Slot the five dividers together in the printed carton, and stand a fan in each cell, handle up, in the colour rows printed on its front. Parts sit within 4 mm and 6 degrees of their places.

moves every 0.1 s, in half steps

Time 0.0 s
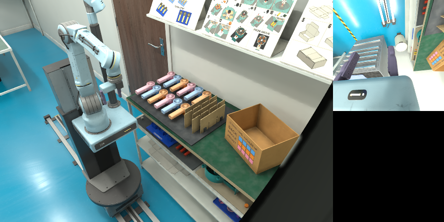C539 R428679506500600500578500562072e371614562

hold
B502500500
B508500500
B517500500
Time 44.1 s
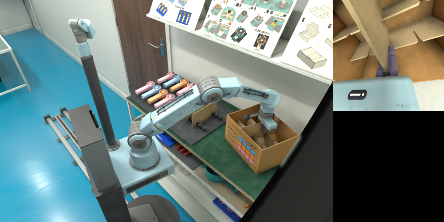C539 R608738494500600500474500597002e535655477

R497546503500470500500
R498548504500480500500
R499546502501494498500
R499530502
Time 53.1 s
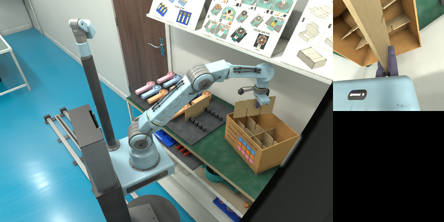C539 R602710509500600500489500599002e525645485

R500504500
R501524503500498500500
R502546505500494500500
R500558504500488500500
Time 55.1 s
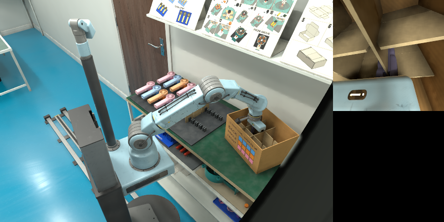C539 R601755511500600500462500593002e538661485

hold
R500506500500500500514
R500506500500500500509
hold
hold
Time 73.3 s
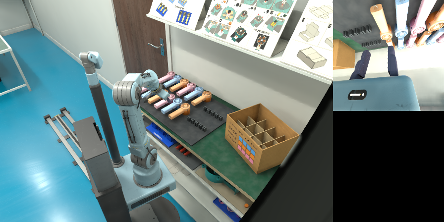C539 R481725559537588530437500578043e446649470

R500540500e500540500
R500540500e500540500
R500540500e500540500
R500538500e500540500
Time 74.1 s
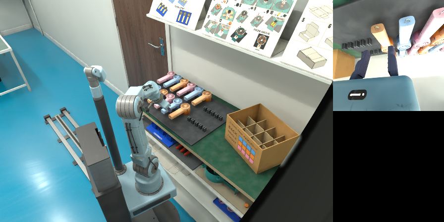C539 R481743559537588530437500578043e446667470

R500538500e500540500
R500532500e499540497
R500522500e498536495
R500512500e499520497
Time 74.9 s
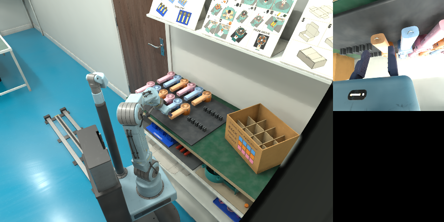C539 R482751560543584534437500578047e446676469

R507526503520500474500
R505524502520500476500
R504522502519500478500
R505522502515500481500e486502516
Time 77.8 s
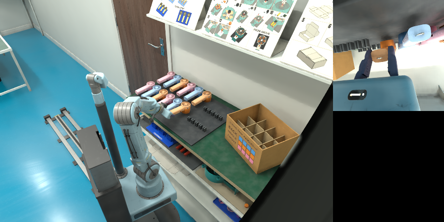C539 R487753562555571544438500578035e442676470

R505456504485498518500
R506454505485498518500
R506454505485500518500
R508446506484500521500
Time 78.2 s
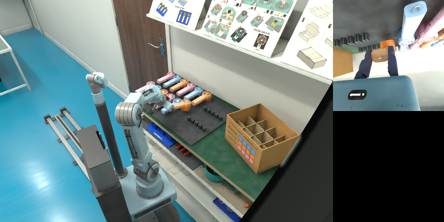C539 R488743563544583535438500578035e444676470

R511430505480502526500
R512418508477502531500
R515420496478510534500
R520424476480522535500
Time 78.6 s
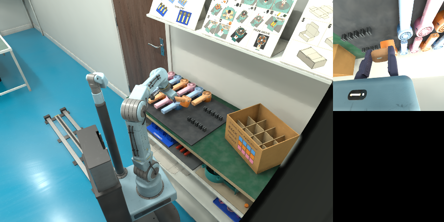C539 R491726563524595520441498581035e450676476

R521432459484534536500
R524446443486546535500
R525460435490552533500
R528464429491556529500
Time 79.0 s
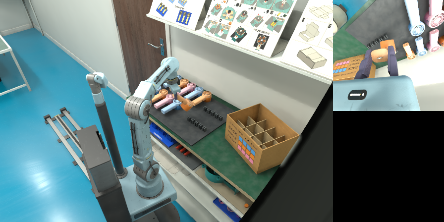C539 R495714553504600507466495594035e454676479

R529466432494556528500
R531468435494558528500
R536468440496558529500
R540468446498560528500
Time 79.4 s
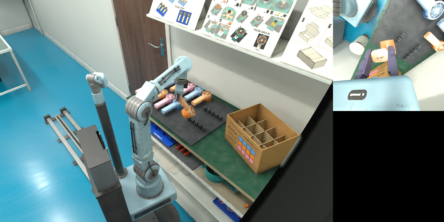C539 R502705538481598507515496599035e456676478

R543466449500560524500
R548466458504560521500
R554466467507560519500
R561468473508562517500
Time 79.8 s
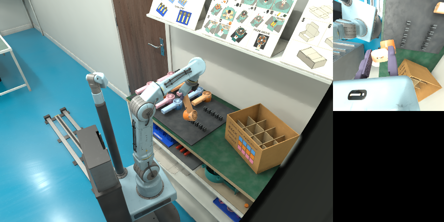C539 R512698528471593522558499582035e460676478

R565470472509562513500
R572472471512560512500
R582474469513560510500
R590478466514562508500
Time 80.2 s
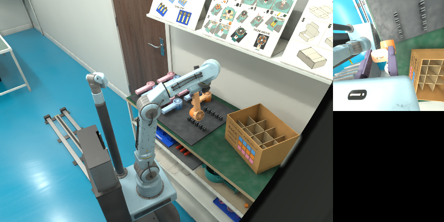C539 R528691522477588542589501546035e468677479

R595478464515562505500
R604480459514562502500
R609484453514562502500
R611486443515562500500
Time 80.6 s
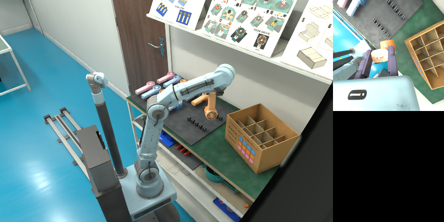C539 R548687514495583556600502506035e478679480

R612488432514562498500
R611492420513562495500
R608494411512562492500
R602494406510560492500
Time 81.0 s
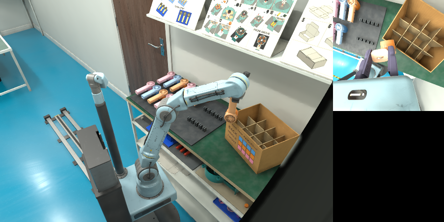C539 R575685496528575560589503455035e489683478

R597496406510558493500
R599498407510556493500
R598498408510554492500
R592498408509552491500
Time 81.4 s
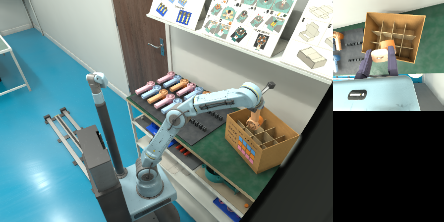C539 R597684475554569547563504422035e502689474

R580500415506546492500
R562502436505536494500
R542502455502524495500
R519500478502512496500
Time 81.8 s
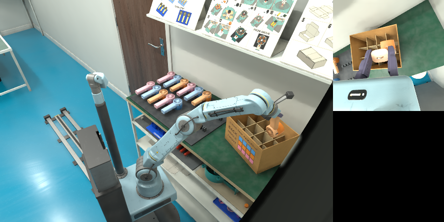C539 R611684460568565533539505408035e512695469

R504500495
hold
hold
hold
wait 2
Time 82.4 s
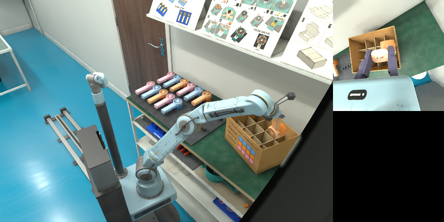C539 R611684460569565532538506408035e512695469

R502498501
hold
R500500500
hold
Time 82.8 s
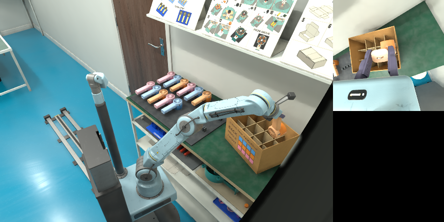C539 R611684460569565532538506408035e512695468

R499502502
R502528501497500501500
R503560503496500505500e481486537
R504580506495500506500e481488542
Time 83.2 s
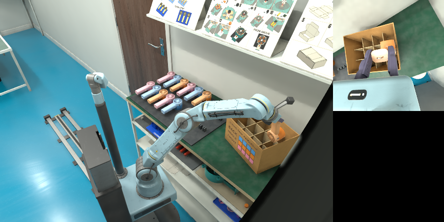C539 R612693460568567531538504408035e510693473

R507582508495500506500e487492534
R515566511490500513500
R525552518486500520500
R527548519486500520500
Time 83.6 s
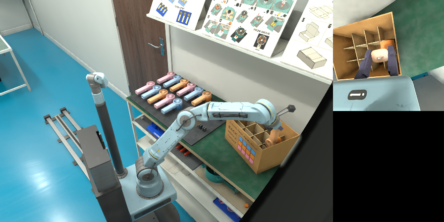C539 R616707463560576525538501407035e512696478

R522548514488502517500
R516556509492502514500
R509564504494502508500
R502560501497504503500
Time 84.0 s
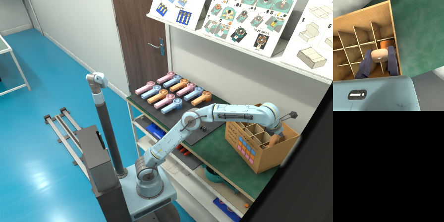C539 R619720465554582519536498407035e518700481

R497554503497508501500
R496548500498510499500
R498544504498510499500
R499528502
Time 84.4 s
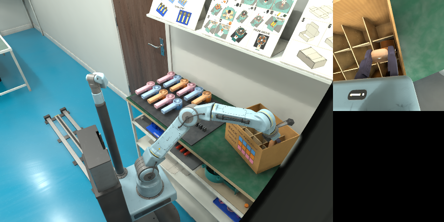C539 R618729465555582515530497405035e515698487

hold
hold
hold
R500506500502500501500
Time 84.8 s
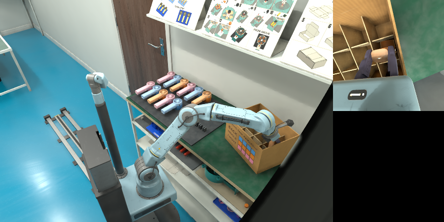C539 R618731465555582515530497405035e514698487

R501512498
R501510498502500501500
R500504500502502501500
R497504501499510502500
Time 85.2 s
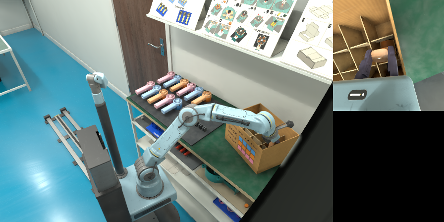C539 R618732465555582514528498404035e515698487

R497504503497516501500
R497504503498512499500
hold
hold
hold
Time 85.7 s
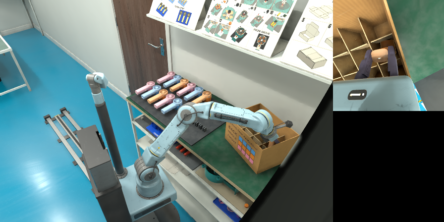C539 R618732465557582510521497402035e513698490

R502506501499500502515
R502506501499500502506
hold
hold
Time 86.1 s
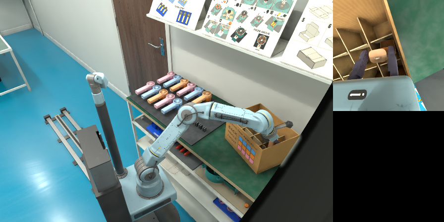C539 R618733465556582509521496402042e514698490

hold
hold
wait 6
R492482499
R485464500
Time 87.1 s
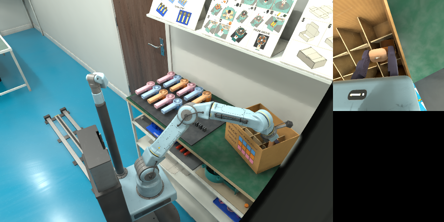C539 R617731465556582509521496402041e513698490

R475446506500494500500
R467438520499484502500
R438454544498466504500
R411478570498450505500
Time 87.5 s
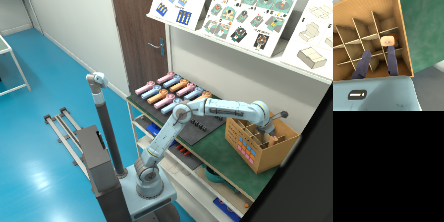C539 R609720470553583516535496406041e505692488

R397492583495442506500
R395500586495438506500
R397502587495438506500
R395502586492438507500
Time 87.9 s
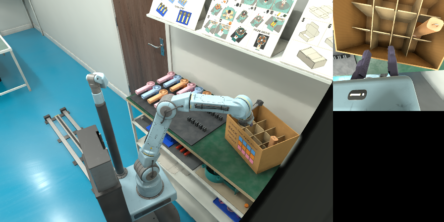C539 R586719489539586534572495431041e486682486

R396504585490438507500
R397504583490438507500
R395504582489440506500
R394508584489440506500
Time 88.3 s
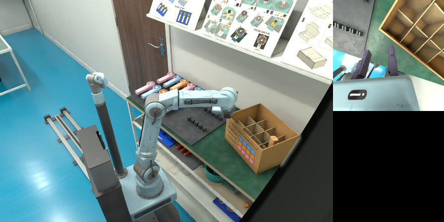C539 R563720507518590540596494472041e472678482

R393510581487438505500
R397510578484438502500
R396512580483438499500
R398514581483440499500
